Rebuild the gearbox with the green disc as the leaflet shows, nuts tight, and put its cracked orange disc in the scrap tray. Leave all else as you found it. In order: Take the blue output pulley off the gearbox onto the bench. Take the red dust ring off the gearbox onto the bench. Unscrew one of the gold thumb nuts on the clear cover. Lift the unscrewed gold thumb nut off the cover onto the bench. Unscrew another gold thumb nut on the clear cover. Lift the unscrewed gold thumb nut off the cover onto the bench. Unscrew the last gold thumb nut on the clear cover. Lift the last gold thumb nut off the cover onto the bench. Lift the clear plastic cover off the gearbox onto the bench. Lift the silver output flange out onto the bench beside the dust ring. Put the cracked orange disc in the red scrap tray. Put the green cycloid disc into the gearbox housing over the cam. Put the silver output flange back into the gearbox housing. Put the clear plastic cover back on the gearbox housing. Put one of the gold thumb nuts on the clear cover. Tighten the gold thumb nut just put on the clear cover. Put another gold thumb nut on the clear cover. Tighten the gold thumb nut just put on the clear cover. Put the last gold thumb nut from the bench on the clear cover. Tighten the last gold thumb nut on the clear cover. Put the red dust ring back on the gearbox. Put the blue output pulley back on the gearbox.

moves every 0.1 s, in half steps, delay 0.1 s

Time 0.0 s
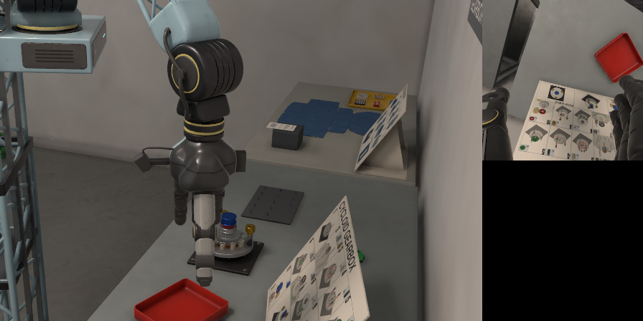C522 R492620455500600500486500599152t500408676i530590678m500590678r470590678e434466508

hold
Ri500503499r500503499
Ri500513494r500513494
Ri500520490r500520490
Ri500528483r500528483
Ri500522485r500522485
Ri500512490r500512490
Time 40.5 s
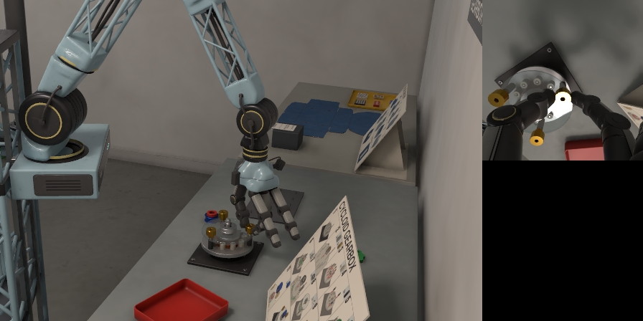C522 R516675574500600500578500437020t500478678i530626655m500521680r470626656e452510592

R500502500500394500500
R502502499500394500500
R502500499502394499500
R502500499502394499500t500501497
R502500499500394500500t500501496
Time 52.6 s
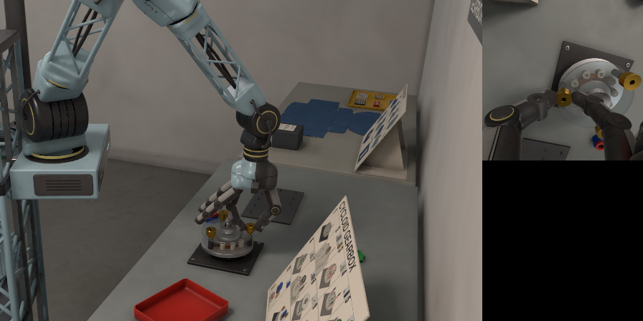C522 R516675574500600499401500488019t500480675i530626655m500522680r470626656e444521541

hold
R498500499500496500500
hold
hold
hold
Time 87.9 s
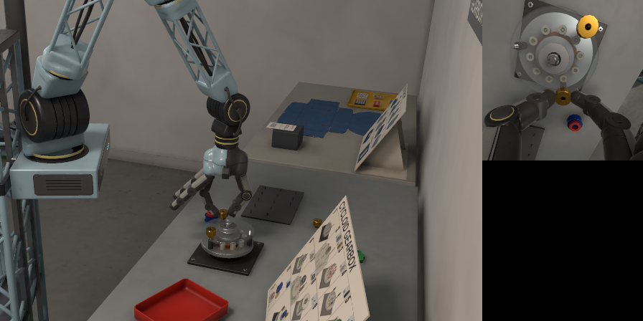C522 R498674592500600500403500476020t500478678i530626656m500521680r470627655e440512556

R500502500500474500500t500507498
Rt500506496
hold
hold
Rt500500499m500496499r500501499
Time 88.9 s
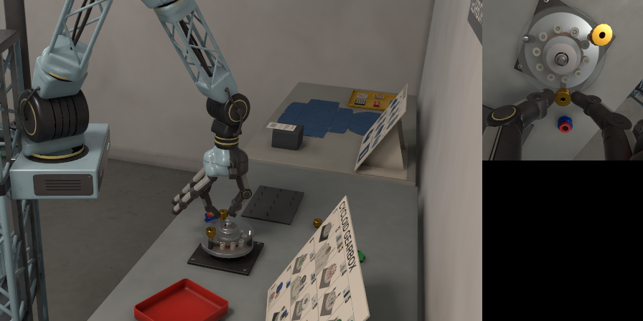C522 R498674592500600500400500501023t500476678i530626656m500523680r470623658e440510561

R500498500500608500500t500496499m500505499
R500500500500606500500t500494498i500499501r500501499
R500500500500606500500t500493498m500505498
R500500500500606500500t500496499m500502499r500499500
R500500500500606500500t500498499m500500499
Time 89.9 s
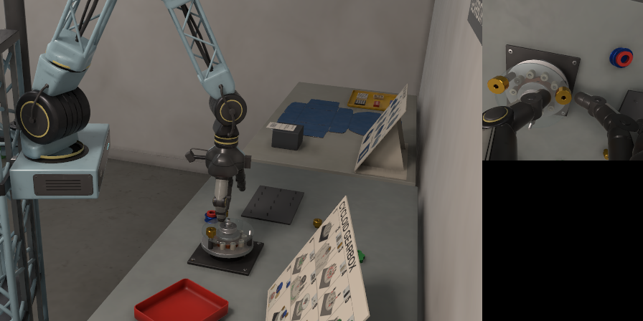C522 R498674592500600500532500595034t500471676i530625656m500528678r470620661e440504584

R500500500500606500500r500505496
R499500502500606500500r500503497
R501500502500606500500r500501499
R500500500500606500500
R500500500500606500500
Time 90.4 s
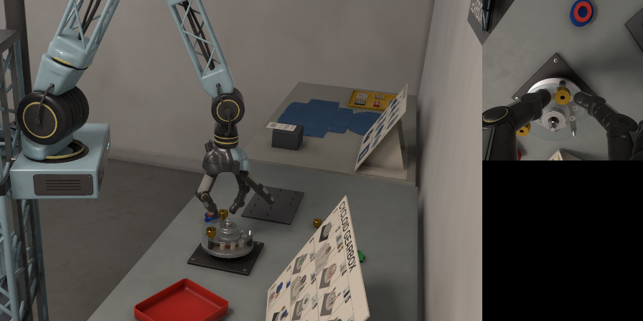C522 R498674592500600500598500521033t500471676i530625656m500527678r470625657e441504593

R500500500500606500500
R500498500500606500500
R500500500500606500500
R501500502500606500500
R501500502500606500500
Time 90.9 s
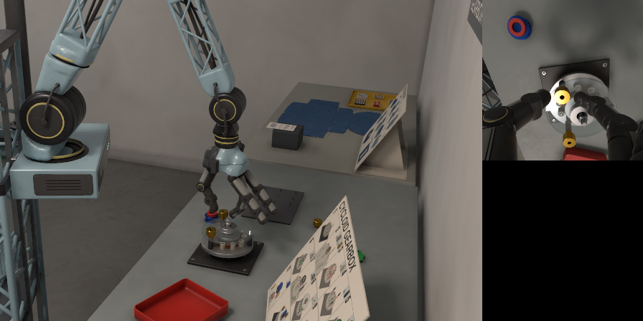C522 R498674592500600500580500440033t500471676i530625656m500527678r470625657e442504602

R500500500500606500500
R500500500500606500500
R500500500500606500500
R498500501500606500500
R498500501501606502500
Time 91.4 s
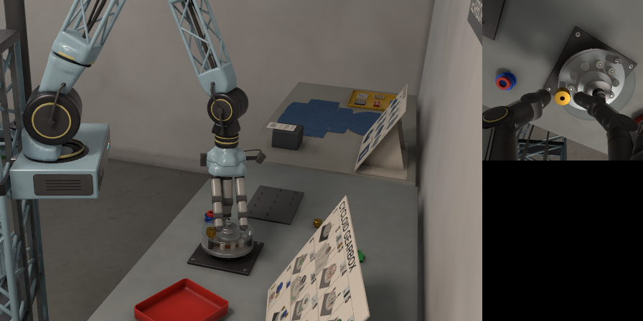C522 R498674592500600500499500400033t500470676i530625656m500527678r470625657e442505611

R500500500501606502500
R502500499498606501500
R500502500498606501500
R500502500498606501500
R502500499500606500500
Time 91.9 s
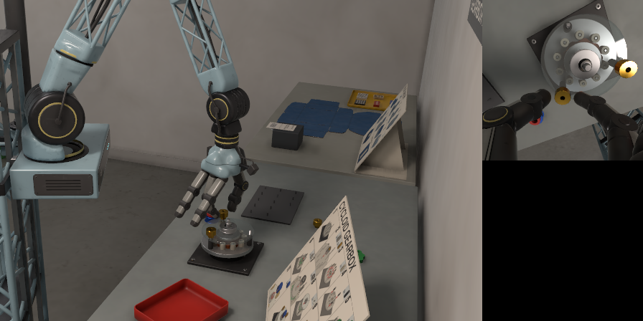C522 R498674592500600500418500442033t500470676i530625656m500527678r470625657e444507622

R500500500500606500500
R500502500500606500500
R500504500498604501500e509518549
R500504500500598500500
R500502500500564500500
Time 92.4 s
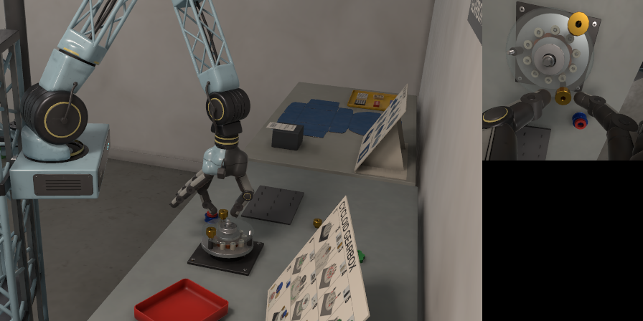C522 R498674592500600500405500531033t500470676i530625656m500527678r470625657e445511634

R500500500500526500500
hold
hold
Rt500509500i500501499m500494500r500502498
Rm500495501
Rm500494501
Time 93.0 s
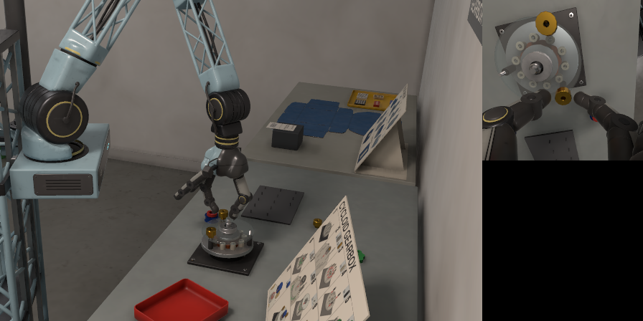C522 R498674592500600500413500549028t500474676i530626656m500525678r470625656e446512636

Rm500493500
Rt500504500m500493499
Rt500505500m500492499
Rt500507499m500492498
Rt500508498
Rt500509497m500492498
Rt500509496
hold
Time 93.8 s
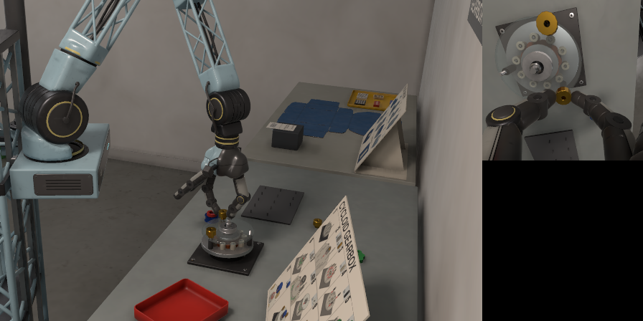C522 R498674592500600500413500549020t500479676i530626656m500522680r470627655e446512636

hold
R498502501500458500500
R498500501500416500500
R498500499500394500500
R498500499500392500500
R498500501500392500500
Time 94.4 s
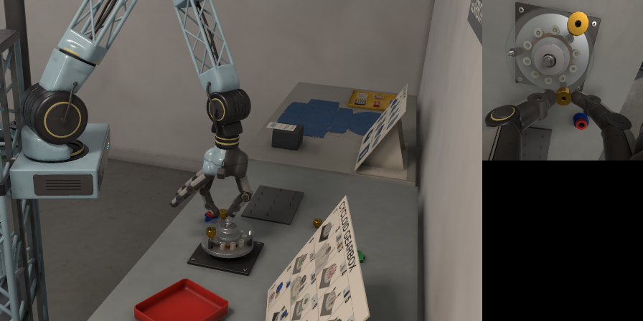C522 R498674592500600500400500496019t500479676i530626655m500522680r470627655e445509627

R498500501500392500500
R498500501500392500500
R498500499500392500500
R498500499502392499500
R498500499502392499500
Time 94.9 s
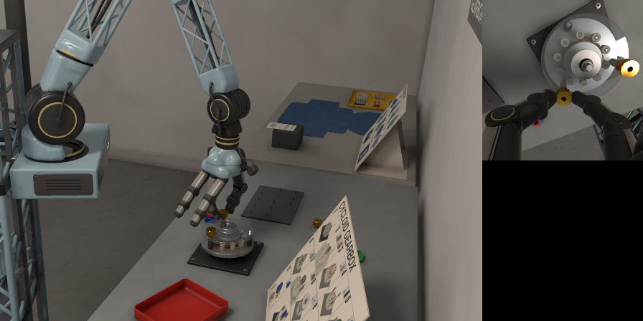C522 R498675592500600500452500412019t500479676i530626655m500522680r470627655e444506616

R499500496500392500500
R499500498500392500500
R499500498500392500500
R499498496502392499500t500500501
R499498496502392499500
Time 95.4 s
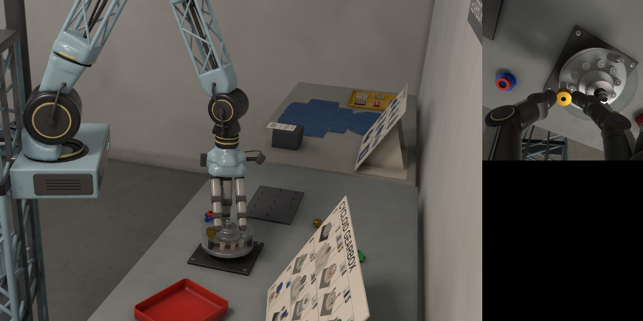C522 R498675592500600499535500406019t500479676i530626655m500522680r470627655e443504606

R501500498502392499500t500501500
R499500498500394500500t500503499
R500500500500394500500t500505497
R500500500500394500500t500507496
R500500500502394499500
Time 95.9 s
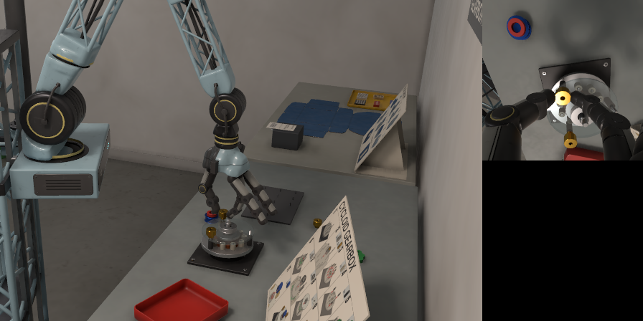C522 R498674592500600499596500473020t500478676i530626655m500521680r470627655e442504597

R500500500502394499500
R499500498500394500500
R500498500500394500500
R500498500500394500500
R499500498500392500500
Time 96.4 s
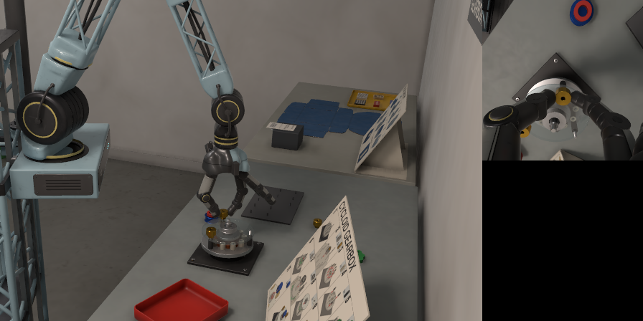C522 R498674592500600500579500562019t500478675i530626655m500521680r470627655e441504588

R500500500500392500500
R500500500501394502500
R500500500501394502500
R500500500500394500500t500502501
R500498500500394500500t500503502
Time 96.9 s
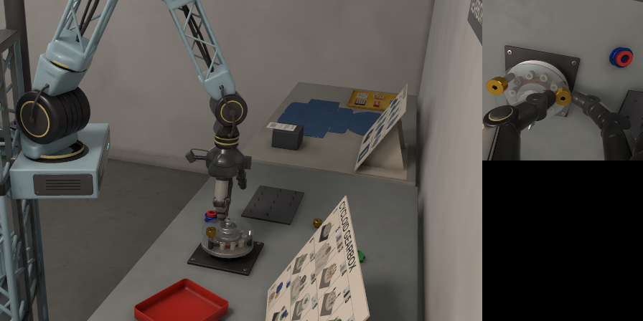C522 R498675592500600500496500600019t500478675i530626655m500521680r470627655e441506578

R499500498500394500500t500504502
R499500498500394500500t500506501
R499500498500394500500t500507499
R499500498500394500500t500507497e497516445
R500502500500394500500
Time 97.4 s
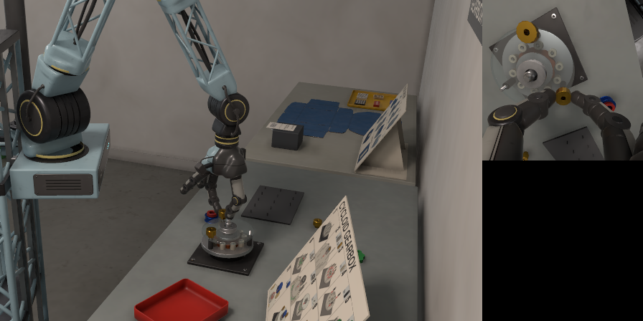C522 R498674592500600500417500555019t500479678i530626655m500521680r470627655e440508566

R498502499500394500500
R498502499500394500500
R498500499500400500500
R499500498500436500500t500501498
R499500498500474500500t500501496
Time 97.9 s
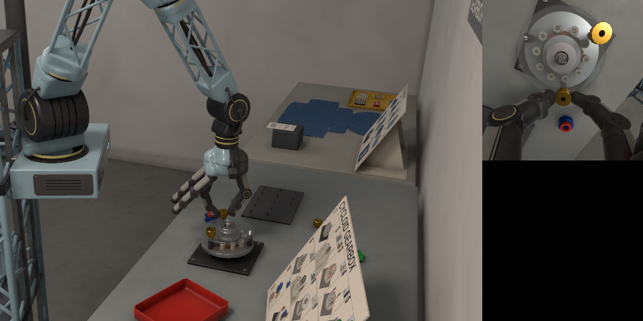C522 R498674592500600500405500469019t500479677i530626655m500521680r470627655e440513553

Rt500500496
Rt500503496
R500500500t500505497
Rt500503499m500497499
R500498500t500500501m500501500
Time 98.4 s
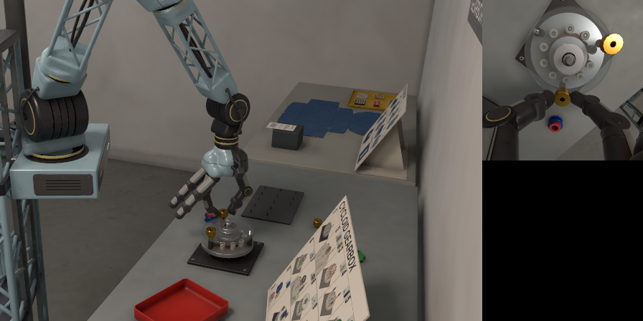C522 R498674592500600500407500464020t500477674i530626655m500520680r470627655e440513553

R500498500500524500500t500499501
R500498500500562500500t500499501m500501500
R500498500500592500500t500499500m500501500
R500496500500602500500t500498500m500501500
R500496500500604500500t500495500m500505499
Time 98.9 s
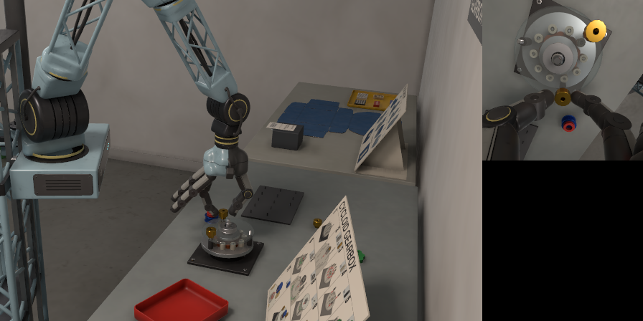C522 R498674592500600500402500518024t500475675i530626655m500523680r470627655e439509561

R500498500500602500500t500493500i500499501m500507498r500499501
R500500500500602500500t500495500m500505498
R500500500500602500500t500498501m500502499r500498501
R500500500500604500500t500501501r500499501
R500500500500604500500m500499500
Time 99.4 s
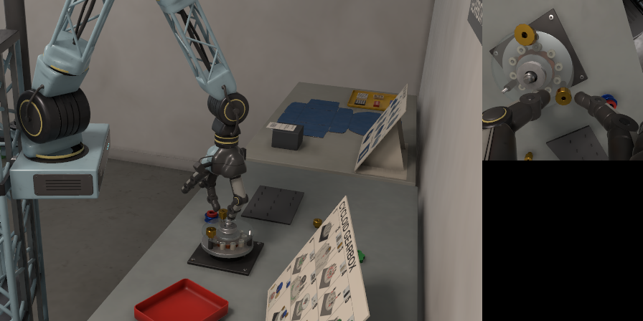C522 R498674592500600500446500584035t500469676i530625656m500528678r470625657e440506573

R500500500500602500500
R498500501500602500500
R500500500500602500500
R500500500500602500500
R500500500501602502500
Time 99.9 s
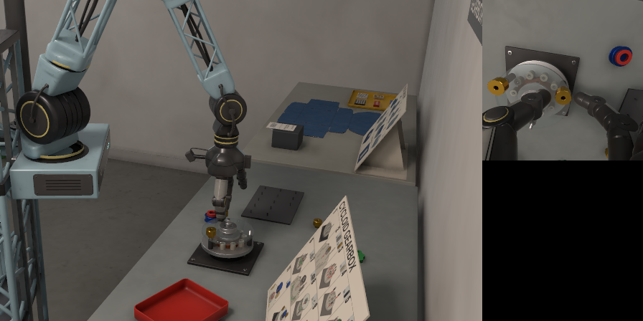C522 R498674591501600500534500594033t500471676i530625656m500527678r470625656e440504583

R498500501501602502500
R500500500500602500500
R498500501500602500500
R500500500500604500500
R500500500498604501500
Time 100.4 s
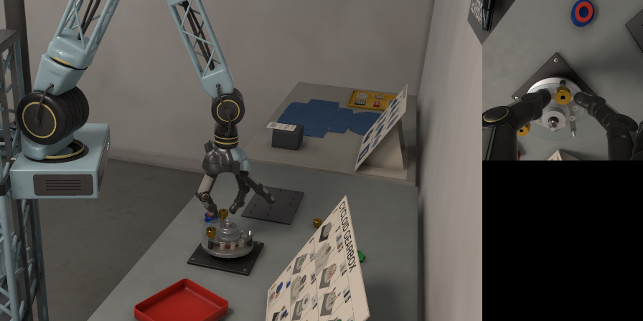C522 R498674591500600500595500531033t500471676i530625656m500527678r470625656e441504592

R501500502498602501500
R501500502500602500500
R500500500500602500500
R500500500500602500500
R501500502500602500500
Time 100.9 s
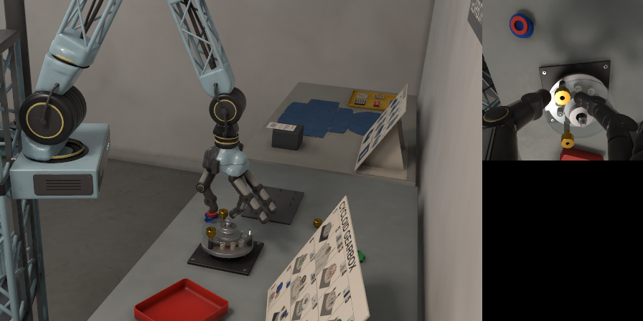C522 R498674591500600500583500444033t500471676i530625656m500527678r470625656e442504601

R500500500500602500500
R500500500500602500500
R500500500498602501500
R498500501498602501500
R500500500500602500500
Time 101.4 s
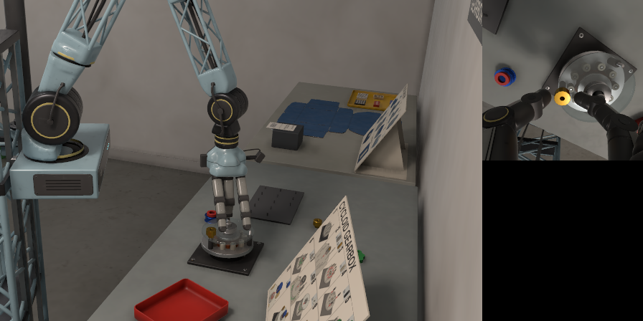C522 R498674592500600500498500400033t500471676i530625656m500527678r470625656e442505610

R500500500500604500500
R502500499500604500500
R501502502500602500500
R500502500500602500500
R500502500498602501500e505510540
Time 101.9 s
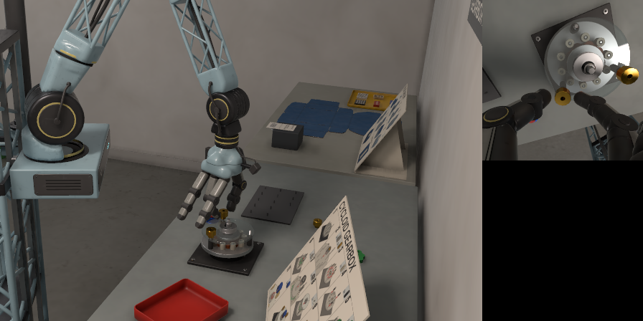C522 R498674592500600500425500433033t500471676i530625656m500527678r470625656e444507620

R500502500498602501500
R500502500500602500500
R500502500500602500500
R500502500500582500500
R500502500500542500500
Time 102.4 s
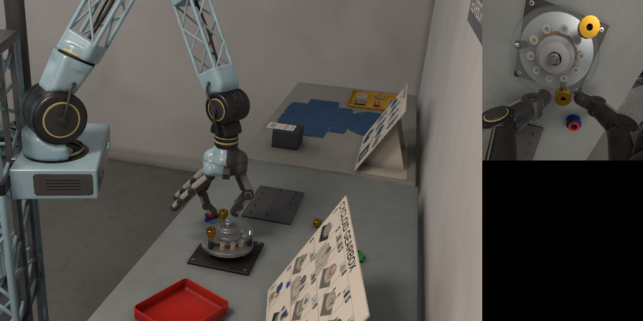C522 R498674592500600500402500517033t500471676i530625656m500527678r470625656e445510631

hold
hold
hold
Rt500508500i500501499m500494501r500501499
Rm500495501
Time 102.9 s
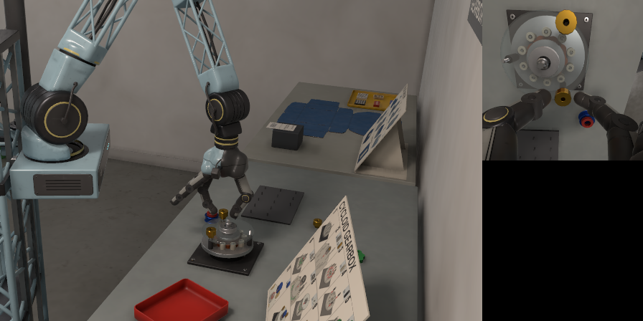C522 R498675592500600500404500527033t500471676i530625656m500527678r470625656e445510631

Rm500494501
Rm500493499
Rt500504500m500492499
Rt500505499m500491498
Rt500507498
Rt500508497
Rt500510496
hold
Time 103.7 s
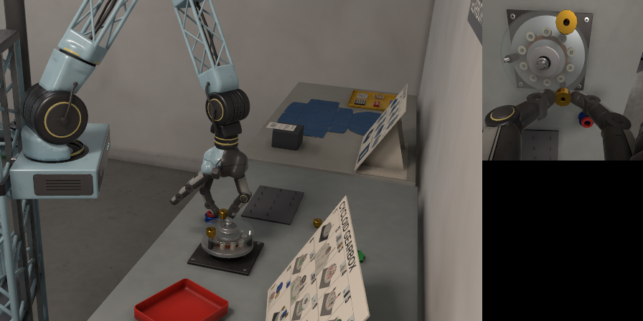C522 R498675592500600500404500527019t500479676i530626655m500521680r470626656e445510631

Rt500511495
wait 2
R498500501500460500500
R498500501500420500500
R498498501500398500500
R498498501500396500500
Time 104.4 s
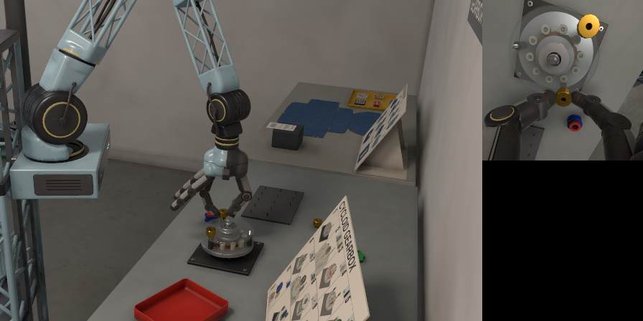C522 R498675592500600500401500484019t500479675i530626655m500521680r470626656e445509626

R498500501500394500500
R498500499500394500500
R498498499499394498500
R498498501501396498500
R499498498502396499500
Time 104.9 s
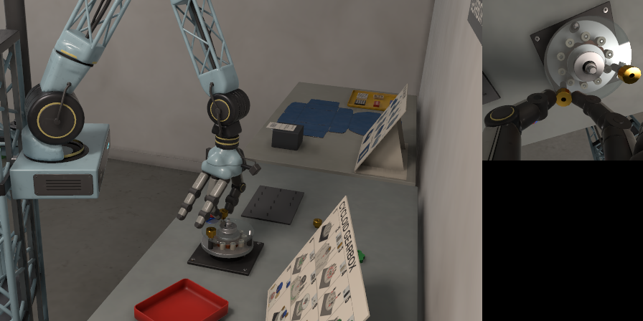C522 R498675592500600500461500408019t500479675i530626655m500522680r470626656e443506615

R499500498500396500500
R499500498500396500500
R499498498502396499500
R501498498502396499500
R501498498502396499500
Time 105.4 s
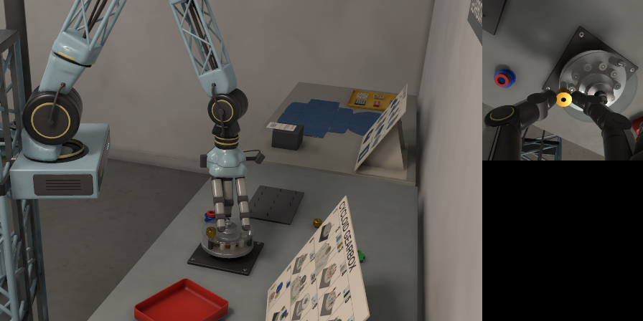C522 R498675592500600500540500409019t500479675i530626655m500522680r470626656e443505606

R501500498500396500500
R501500498500396500500
R501498498500396500500
R501498498502396499500
R502500499502396499500
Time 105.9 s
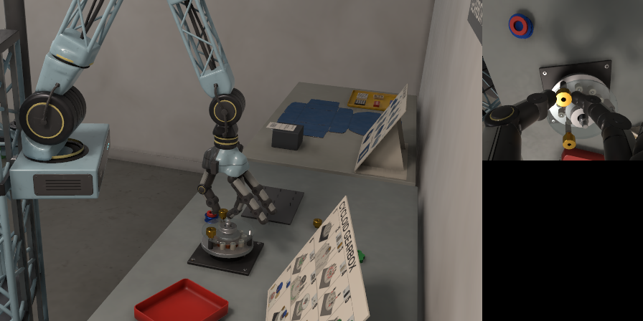C522 R498675592500600499597500476019t500479675i530626655m500522680r470626656e442504597

R502500499500396500500
R502500499500396500500
R502500499501396502500
R502500499501396502500
R502500499500396500500
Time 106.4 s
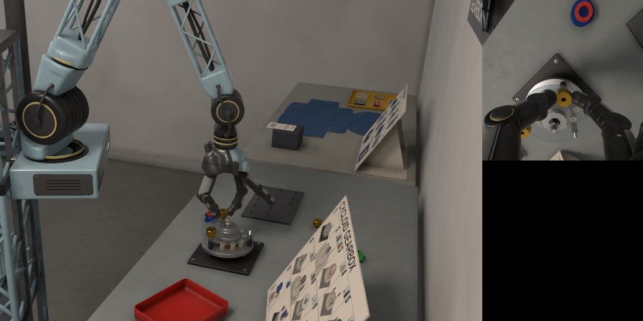C522 R498675592500600500578500562019t500479675i530626655m500522680r470626656e441504588

R502498501500396500500
R502500501500398500500
R502500501500398500500
R500500500500398500500
R500500500501396502500
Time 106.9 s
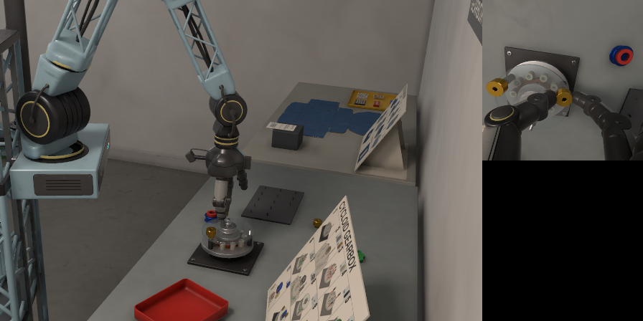C522 R498675592500600500490500599018t500481675i530626655m500522680r470626656e441505579

R500500500501396502500e498510449
R500502500500398500500
R500500500500398500500
R501500502500398500500
R500502500500398500500
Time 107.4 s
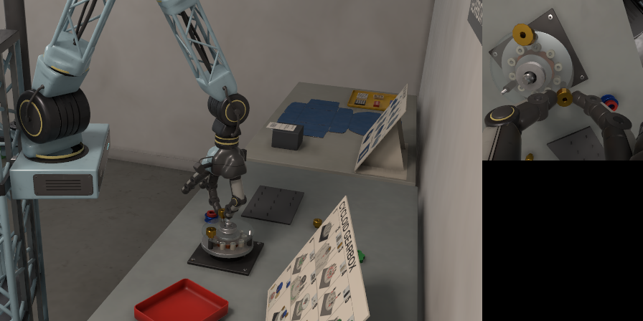C522 R498675592500600499420500560018t500481675i530626655m500523680r470626656e440508567

R498500501502398499500
R498500501500396500500
R500500500500396500500
R498500501500404500500
R498488499500438500500
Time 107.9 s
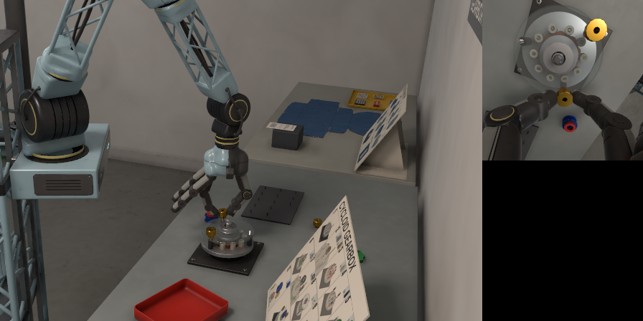C522 R498674592500600500403500475018t500481675i530626655m500523680r470626656e440513554

R498478501
R498468501500498500500e470494483
R500468500e474502472
R501480498e482504474
hold
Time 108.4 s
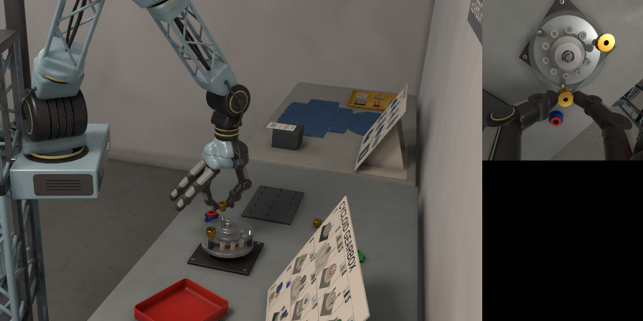C522 R498668591500600500406500465018t500482674i530626655m500524681r470626656e434512549

hold
hold
R499498498
R499492504500506500500t500503500i500496504m500483494r500496503
R499482513500514500500t500509497i500493506m500472488r500493506
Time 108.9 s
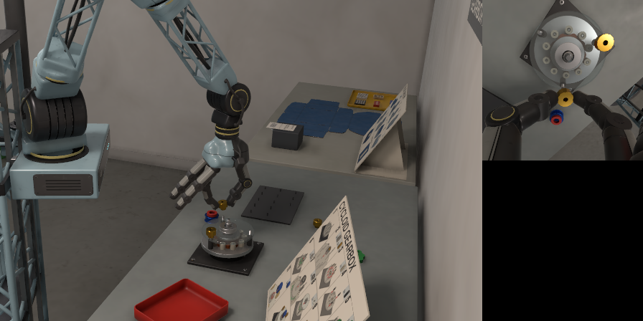C522 R498668592500600500406500466018t500481674i530626656m500523681r470625656e434512549

R495482528500532500500t500516494i500493506m500464483r500493506
R493494550500556500500t500518492i500493506m500467484r500492506
R492510562500572500500i500492506m500468485r500492506
R493518566500574500500i500492506r500492506
R494520560500570500500i500492506r500492505
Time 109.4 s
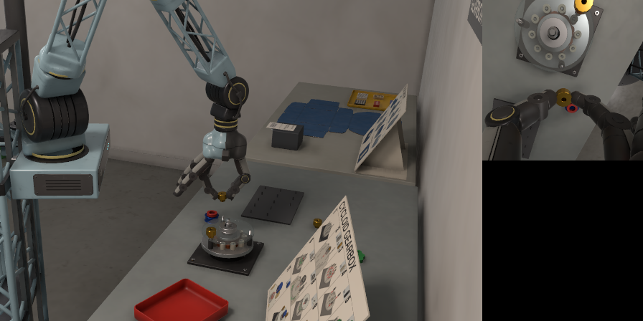C522 R497668604500600500401500513017t500480675i530614666m500521679r470613666e437508563

R493520558500568500500i500492505r500492505
R493520558500568500500i500492505r500492505
R491520558500568500500r500492505
R491520558502568499500i500494503r500492505
R493520558502568499500i500495503r500492504
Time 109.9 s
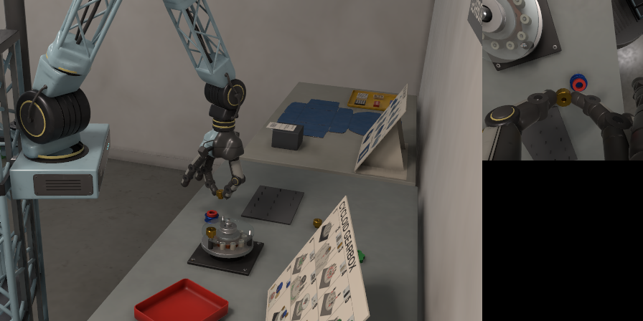C522 R495674620500600500430500571017t500480675i530603673m500521679r470600674e444507579

R493520558500568500500
R494520560500568500500i500496502m500468486r500496502
R492520560500568500500
R491520558500568500500
R493520558500568500500
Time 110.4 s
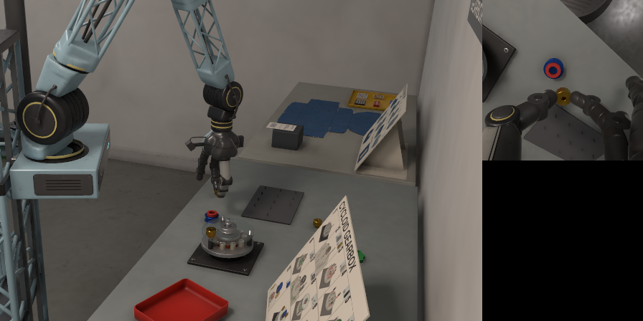C522 R493678633500600500477500597017t500480675i530598675m500521679r470596676e450508596

R494520560500568500500i500498500r500499500
R494520560502568499500
R492520560502570499500i500497501m500469486
R492518554500564500500
R493514543500550500500
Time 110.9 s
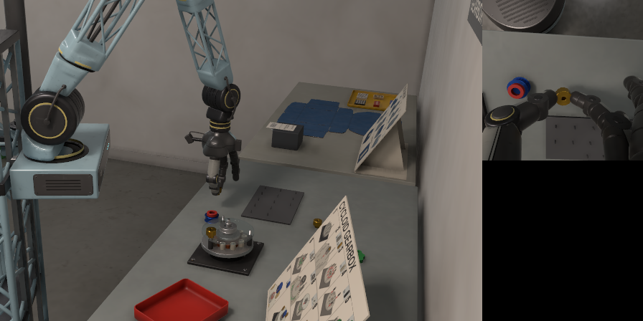C522 R491684648500600500536500593017t500480675i530595676m500521679r470594676e453511613

R497508528500532500500
R499504511
hold
hold
hold
R500520500
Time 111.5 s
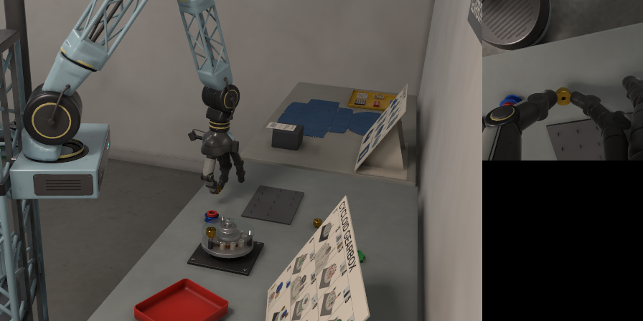C522 R491685652500600500549500587017t500480675i530594676m500521679r470594676e453512617

R502540501
R502546501t500519492m500469487
R502536501
R499518498
hold
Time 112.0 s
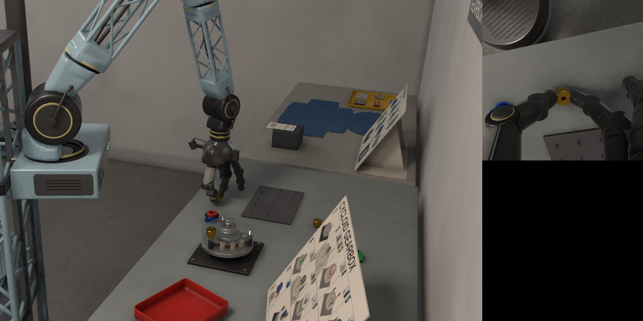C522 R491693652499600500549500587017t500480675i530594676m500521679r470594676e460517622

hold
R500504500
hold
Rt500510496m500484494
R500504500500502500500t500501500m500499500
Rt500499500m500501500
hold
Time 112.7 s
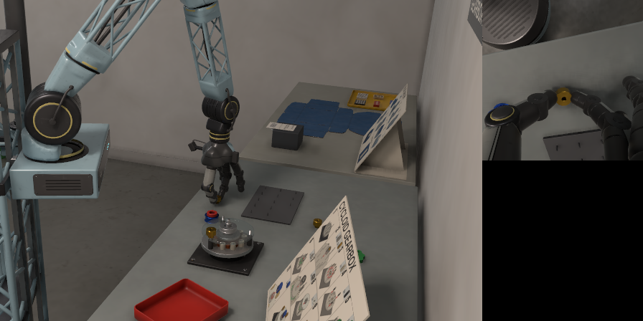C522 R491693652500600500549500587019t500479675i530594676m500522680r470594676e460517622

Rt500499500
Rm500501500
Rt500495500i500502499m500504500r500502499
Rt500491500i500515492m500508499r500515492
Rt500490500i500517491m500505498r500517491
